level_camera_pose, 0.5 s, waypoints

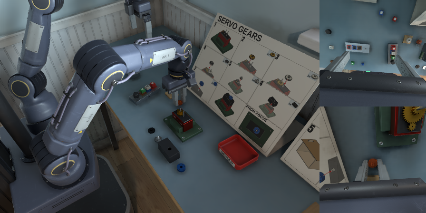R 21 643 703, 0 100 0, -86 0 -52, 22. L -108 454 902, 0 100 0, 53 0 -85, 110. Base. Camera 662, -6 69 72, 100 8 0
R505661426500600500414500448022 L473613475500600500553500415110 B500500500

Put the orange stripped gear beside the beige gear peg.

R505662426500600500414500448019
